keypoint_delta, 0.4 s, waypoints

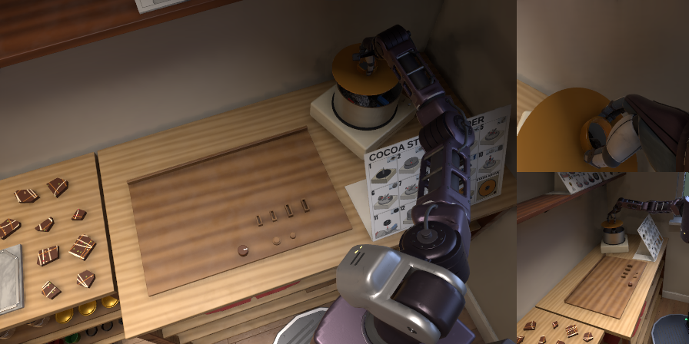R 247 891 816, 0 100 1, -7 -1 100, 48, tips 13 9 105, 21 69 106, 5 70 106, -9 36 47, -18 35 43. Base. Camera 1156, -6 88 47, 100 7 0

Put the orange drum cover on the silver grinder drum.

R495498498501500516503500486t501524496i498488499m500487497r500500500l500500500 B493485494
